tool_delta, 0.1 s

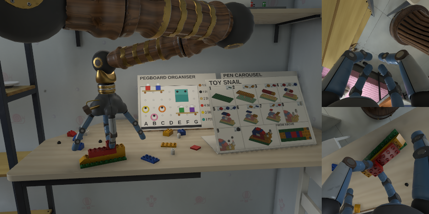R -188 306 784, 0 100 0, -39 0 92, 25, tips 0 -23 177, 121 0 175, 0 22 178, -121 0 175. L -801 79 756, 0 100 0, 99 0 -17, 30, tips 0 25 178, 25 0 178, 0 -25 178, -25 0 178. Camera 374, 0 23 97, 100 2 0

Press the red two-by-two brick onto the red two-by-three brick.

R500499507500500500485t500519489i500500500m500473483r500500500 L500500500500500500501i500500500m500500500r500500500
